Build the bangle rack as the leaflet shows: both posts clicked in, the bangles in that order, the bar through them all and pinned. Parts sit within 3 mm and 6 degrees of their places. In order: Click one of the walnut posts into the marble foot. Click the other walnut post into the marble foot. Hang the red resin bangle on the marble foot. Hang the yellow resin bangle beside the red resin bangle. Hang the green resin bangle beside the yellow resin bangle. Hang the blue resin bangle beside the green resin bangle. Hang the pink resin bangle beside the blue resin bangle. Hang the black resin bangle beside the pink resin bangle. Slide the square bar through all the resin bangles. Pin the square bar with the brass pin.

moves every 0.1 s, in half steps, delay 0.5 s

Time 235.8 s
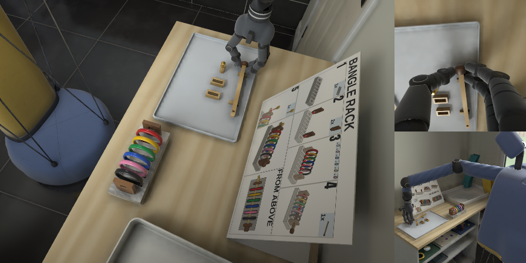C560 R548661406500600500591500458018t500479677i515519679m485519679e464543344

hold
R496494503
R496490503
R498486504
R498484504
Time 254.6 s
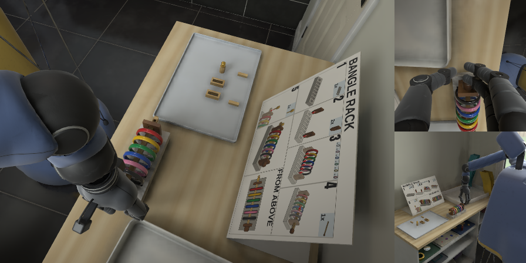C560 R468651288500600501409500541014t500481677i515517678m485516678e377522247

R494472490m500501500e488488496
R496452496m500499500
R499440502
R504440511
R517450538500504500500
R531468567499508502500t500499500i500501500m500501499e552480526
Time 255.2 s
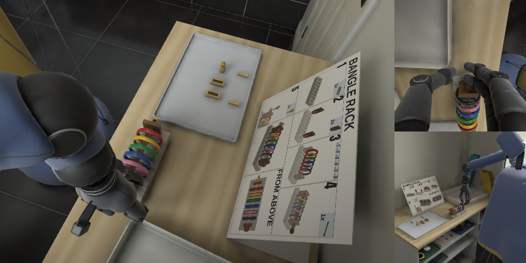C560 R467651287500600501409500541015t500481677i515517678m485519679e375522246

R544484587499508502500
R549494594499508502500i500502500m500501500
R550498597500510500500t500499500e583500539
R549500598500510500500t500499500m500501500
R546498597500510500500t500499500
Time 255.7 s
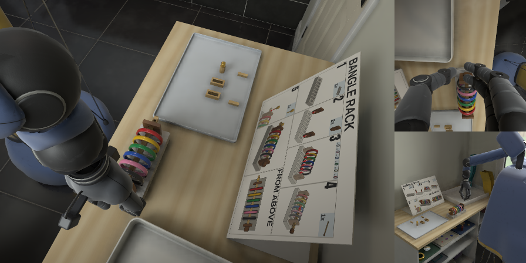C560 R468638289501600501409501542014t500481677i515517678m485518679e374516247

R546500597500510500500t500499500i500501500m500501500e574506548
R548496596501510498500t500499500
R548496600501510498500t500499500i500502500m500502500
R546498599500510500500t500499500i500501500e576506558
R546502601500510500500t500499500i500501500
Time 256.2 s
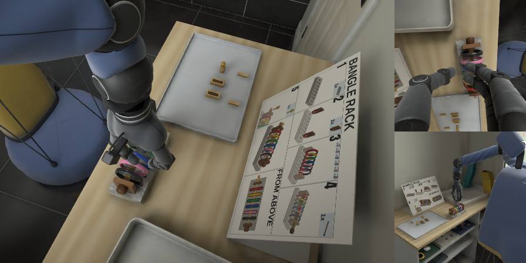C560 R482636312500600500413500550017t500479677i515519678m485519678e396513257

R546500601501508498500t500499500i500501500
R544504600501508498500t500498500m500501500e567512567
R546500599501510498500t500499500i500501500e567488581
R547498598500510500500t500499500i500501500m500501500e565476589
R547496598500510500500i500501500m500501500
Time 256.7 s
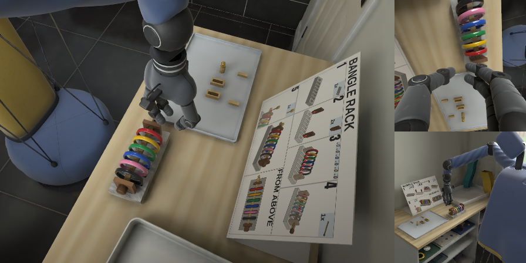C560 R495636338500600500419500558020t500478677i515521678m485521678e417514272

R545500598500510500500t500499500i500501500m500501500e556508580
R546500597501510498500i500501500m500501500
R545498594501508498500
R541502583501506498500
R539510573499504497500
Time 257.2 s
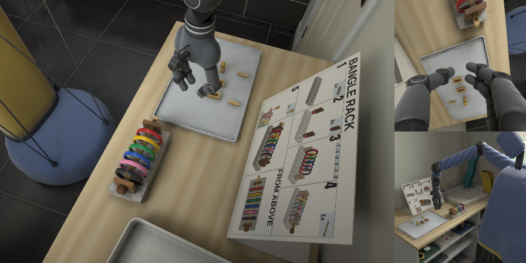C560 R508637364500600500424500565023t500476677i515522678m485522678e436512293

R538520562e536522567
R536526554
R534528548
R528530543
R517530529
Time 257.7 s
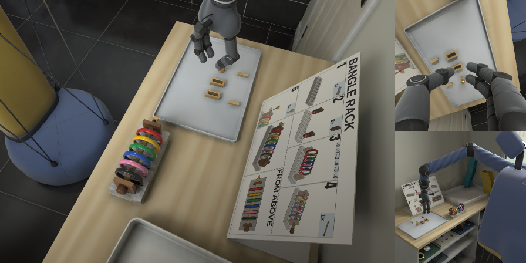C560 R520638388499600500430499571025t500476677i515523678m485523678e450515314

R505528512
R500520504
R498512504
R498504504500500500500
hold
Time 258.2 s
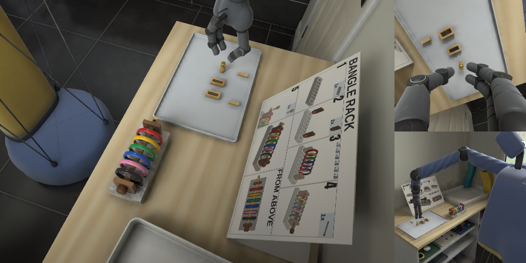C560 R530645402499600500430500572025t500476677i515523678m485523678e458521330

R499498502
hold
hold
hold
R498500504
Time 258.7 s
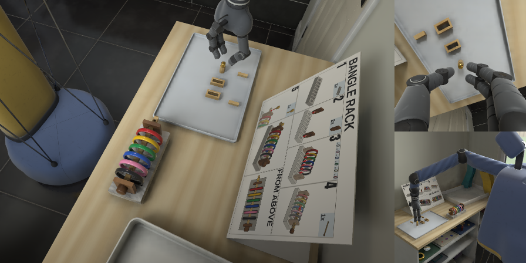C560 R531651404500600500430500572025t500476677i515523678m485523678e460525332

R498502504
R498508504
R499510502
R499512502
R499512502
R498514504
R496512503e502508505
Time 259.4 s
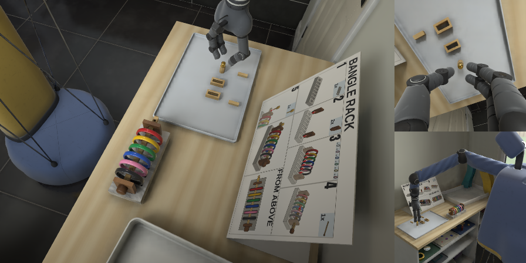C560 R531651404500600500430500572025t500476677i515523678m485523678e460525332

R497510501
R499508502
R499504502
R498504504
hold
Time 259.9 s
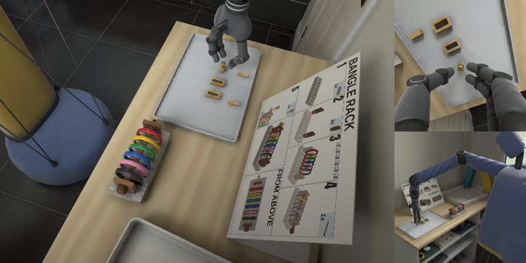C560 R531655404500600500430500572025t500476677i515523678m485523678e460528332

hold
hold
Rt500505500i500494500m500495500
hold
Rt500505500i500494500m500495500
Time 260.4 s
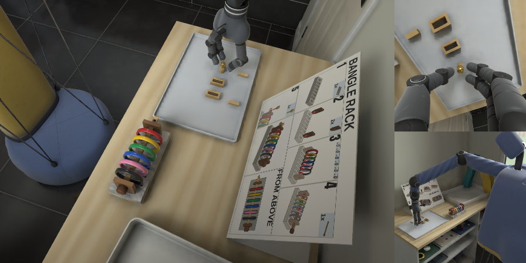C560 R531657404500600500430500572025t500476677i515523678m485523678e460529333

Rt500505500i500494500m500495500
Rt500505500i500494500m500495500
Rt500505500i500494500m500495500
Rt500502500i500494500m500495500
Rt500500499i500499499m500495500
Rm500495500
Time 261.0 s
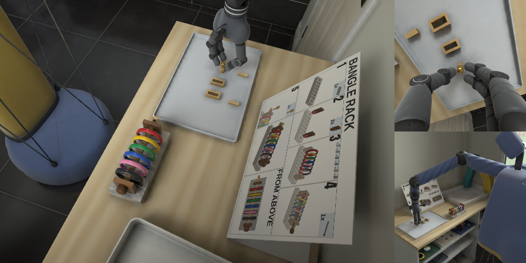C560 R531658404500600500430500572016t500480677i515518678m485519678e460529333

R499498502t500502500i500497499m500498500
Rt500505499i500494499m500499499
Rt500508498i500492498m500498498
Rt500509497i500490497m500496498
Ri500490496
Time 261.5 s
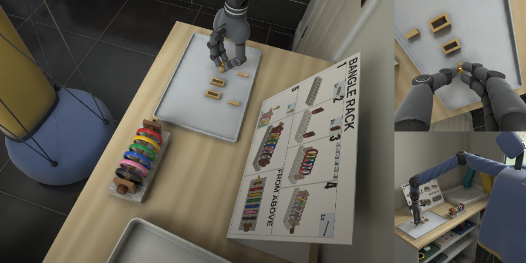C560 R531657404500600500430500572007t500483677i515513679m485512678e460529333

R499496502
R499492502
R499488502t500507497
R499486502
R499484502
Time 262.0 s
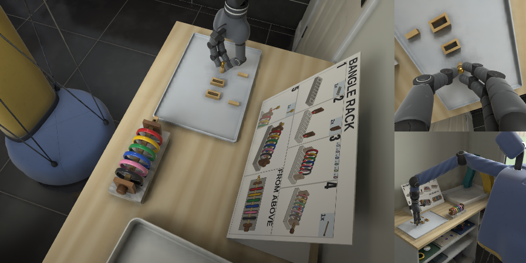C560 R531658404500600500430500572002t500486677i515513679m485507676e460529333

R499480502
R499478502
R498478504
R498480504
R499480502
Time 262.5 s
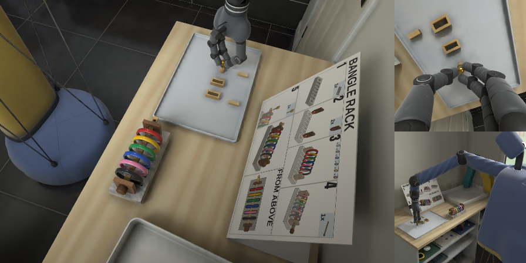C560 R531656404500600500430500572001t500486677i515513679m485506676e460528333

R499480502
R498486504
R498492504
hold
hold
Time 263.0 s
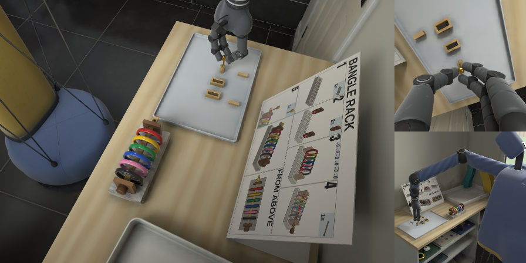C560 R531651404500600500430500572001t500486677i515513679m485506676e460525332

hold
R497494501
R496488500
R492478494
R485472486
R469472469
R453480452502500501500e474482440
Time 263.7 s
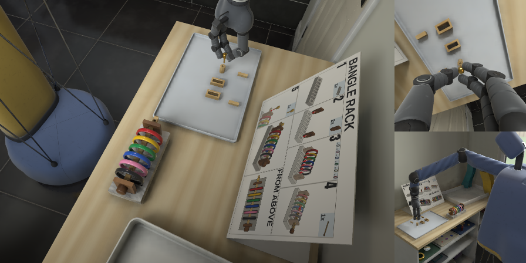C560 R531648404500600500430500572001t500486677i515513679m485505676e459523332

R444486443
R443488440503500504500
R443488440
R445488436
R445492436501500503500
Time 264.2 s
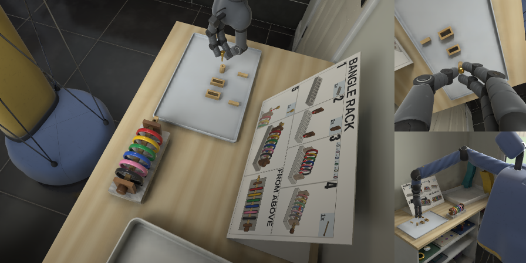C560 R528643400500600500430500572001t500486677i515513679m485505676e457520326

R443494436e456494431
R440494436501500503500
R441492439501500503500i500489496
R441490439503500504500
R444486438e445492439
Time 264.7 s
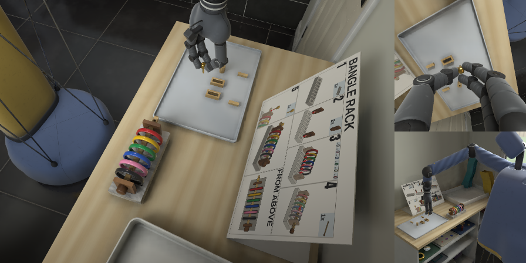C560 R513641384499600502430498572001t500486676i515513679m485505676e446516306

R445486436501500503500
R444490438
R454496444501500503500
R466500452
R478504464e474502476
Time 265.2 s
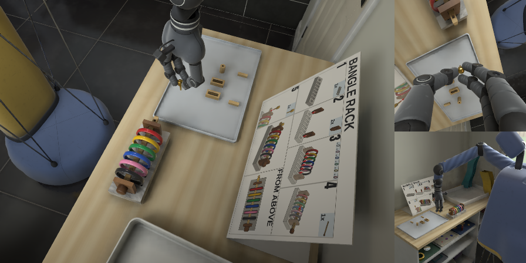C560 R497639366498600503430496572001t500486676i515513679m485505676e432515287

R488508474
R494506481499500502500
R494506486
R494502490
R495500493
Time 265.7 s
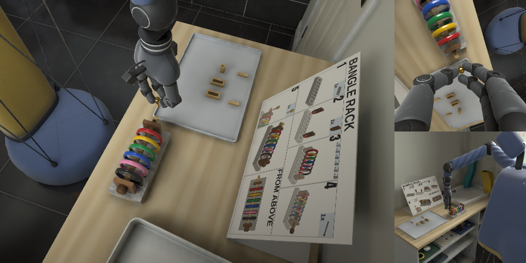C560 R484638350497600505430495571001t500486676i515513679m485505676e418513273

hold
hold
hold
hold
R499498502
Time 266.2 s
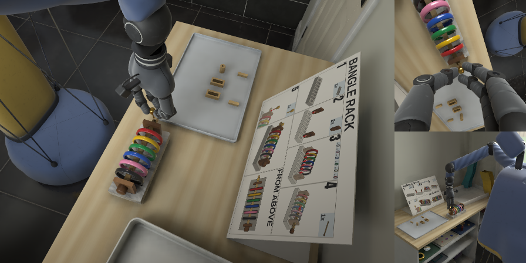C560 R482640345496600505430494571001t500486676i515513679m485505676e414514270

R499500502
R501502503
R501502503
R500502500
R499502502
hold
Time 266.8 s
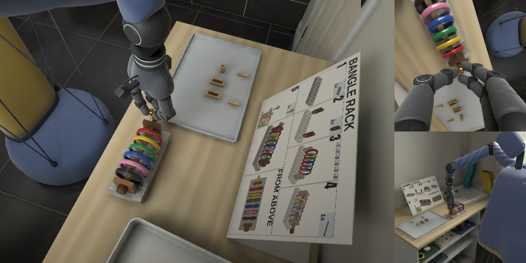C560 R482640344496600504430494571001t500486676i515513679m485505676e414514270

hold
Rt500506498i500488495
hold
hold
R500498504
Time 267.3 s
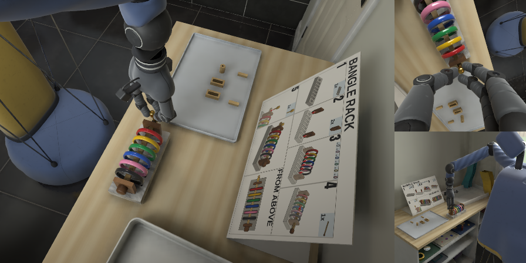C560 R482642344496600504430494571001t500486676i515513679m485505676e414515270

hold
R500498504
R500498504
R500500504
R498502504
R499504502
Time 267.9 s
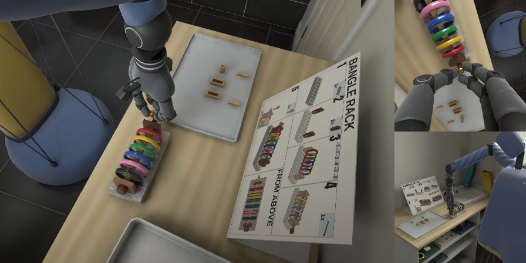C560 R482642344496600504430494571001t500486677i515513679m485505676e415515270

R499504502
hold
hold
hold
R499498502
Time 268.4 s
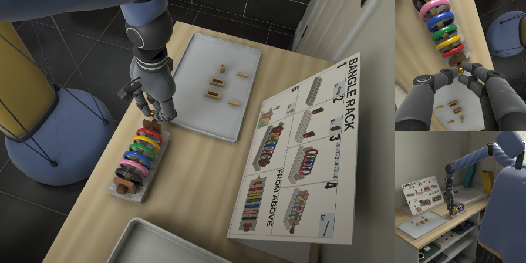C560 R482642344496600504430494571001t500486677i515513679m485505676e415515270

R499502502
R498504504
R498504504
R498504504
R499504502
R499502502
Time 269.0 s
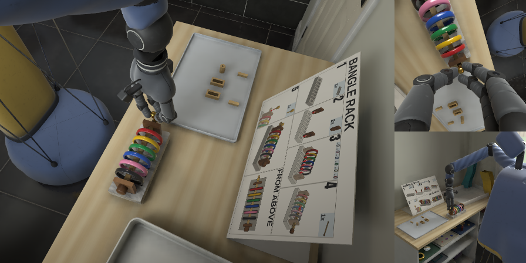C560 R482643344496600504430494571001t500486677i515513679m485505676e415516270

R499502502
hold
Rt500505498i500489496
Rt500504498i500490496m500501500
Rt500505498i500489496
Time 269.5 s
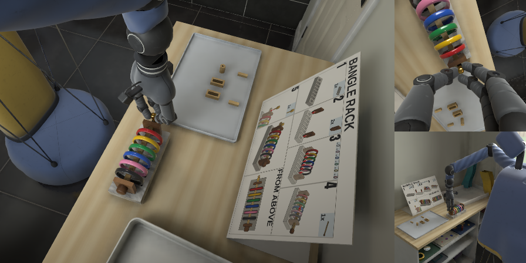C560 R482645344496600504430494571001t500486677i515513679m485505676e416517270

Rt500504499i500491497m500501500
Rt500501500i500497499m500499500
R499496502t500499500i500501500m500501500
Rt500498500i500502500m500502500
R499494502t500496500i500503499m500504500
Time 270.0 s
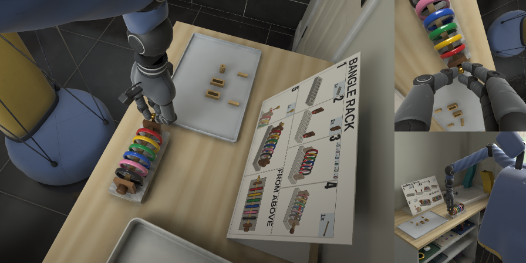C560 R482646345496600504430494571001t500486677i515513679m485506676e416518270

R498494504t500495500i500503499m500504500
R498492504t500495500
R499492502t500495500i500502500m500502500
R499492502t500494501i500503500m500504501
R499490502i500501500m500506502
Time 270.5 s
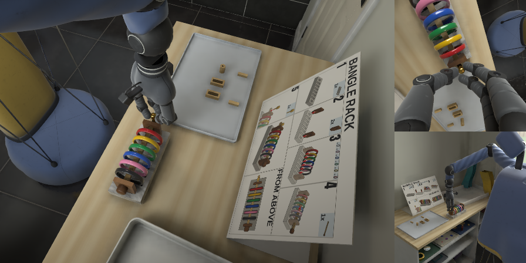C560 R482646345496600504430494571004t500486676i515516680m485507676e416518270

R500484504t500492501i500503500m500509502
R500478504t500492500i500503499m500508501
R498474504t500495500m500507500e496484503
R498468504t500495500i500507499m500510500
R499464506t500499500i500505500m500507500
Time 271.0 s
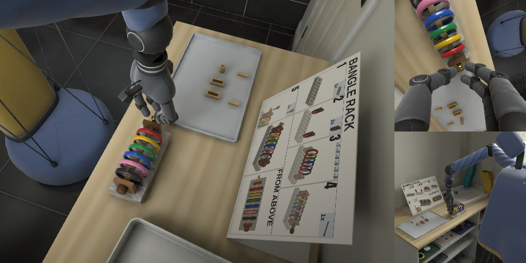C560 R482644345496600504430494571013t500480676i515519679m485512676e416517270

R502468505t500496500i500508500m500508500
R498480504i500505500
R498490504
hold
hold
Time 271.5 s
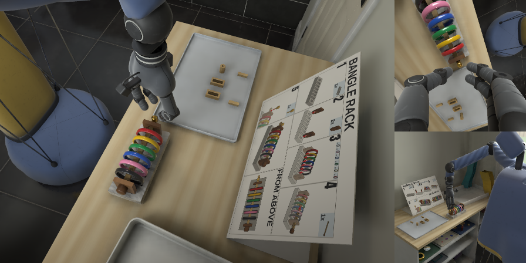C560 R482639345496600504430494571029t500472677i515523678m485523678e415513270

R498490504t500497500i500503500m500503500
R498484504t500496500i500504500m500504500
R499474502t500489500i500511500m500511500
R499466502t500497500i500504500m500504500
R498458499t500491500i500510500m500510500
R492456489500498500500t500497500i500503500m500504500e481474493
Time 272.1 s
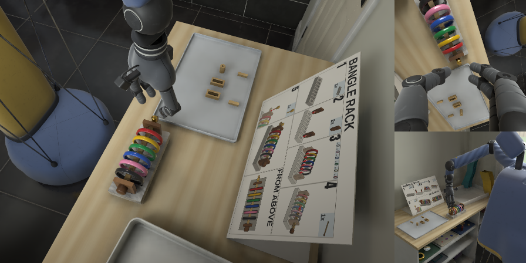C560 R483635345496600504430494571040t500468677i515530678m485530678e414511271

R483464462498492499500t500488500i500511500m500511500
R473476437498486499500t500497500i500503500m500503500
R467488423498484499500t500490500i500510500m500510500
R467488419499484497500t500497500i500504500m500504500e434496458
R464492419496484498500t500489500i500511500m500511500
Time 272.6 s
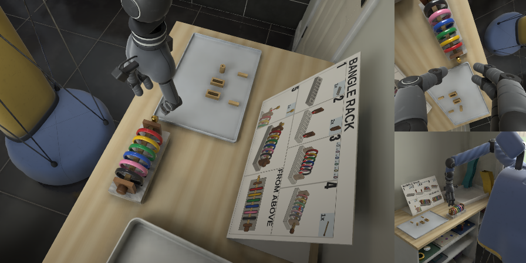C560 R483628345496600504430494571056t500460677i515539678m485539678e412507270

R463492419496482498500t500497500i500504500m500503500
R465492418496482498500t500489500i500510500m500510500
R465490418498482499500t500496500i500504500m500504500e428504464
R463490419498482499500t500489500i500511500m500512500
R463490419496484498500t500497500i500504500m500504500
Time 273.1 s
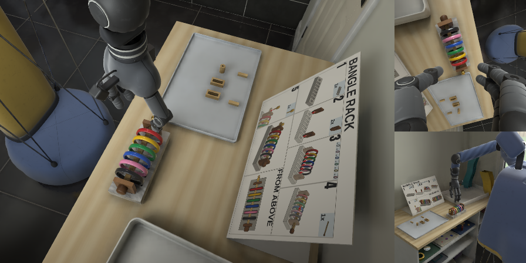C560 R476622329497600503422496563078t500449677i515549678m485550678e398503261

R465492427496486498500t500490500i500511500m500511500e436506472
R473490437496488498500t500497500i500503500m500502500
R482494455498490499500t500489500i500510500m500510500
R490498475498494499500t500484500i500515500m500515500
R496496491t500476499i500520500m500520500
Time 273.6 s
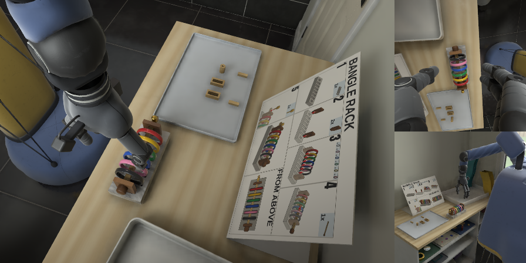C560 R467621308499600502414498550096t500440677i515558678m485558678e378504251

Rt500484499i500513500m500513500
R498496504t500491499i500509499m500510499
hold
Rt500499500m500503500
Rt500501500
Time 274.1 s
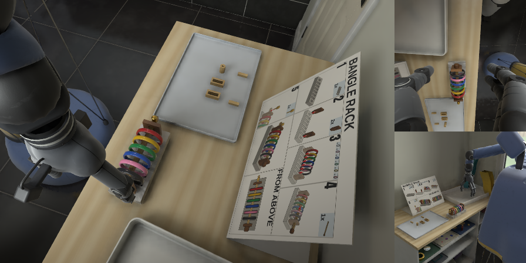C560 R460620291500600501408500540127t500425677i515573679m485573679e365505246

Rt500501500i500501500
hold
hold
hold
hold
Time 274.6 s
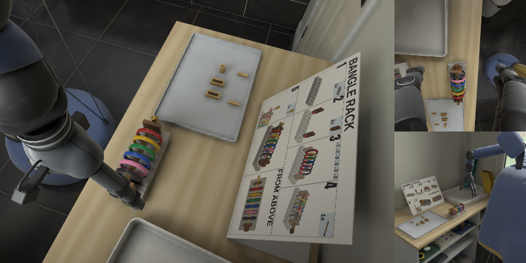C560 R460620290500600500408500540152t500407676i515589678m485591678e365505246

hold
hold
hold
hold
hold
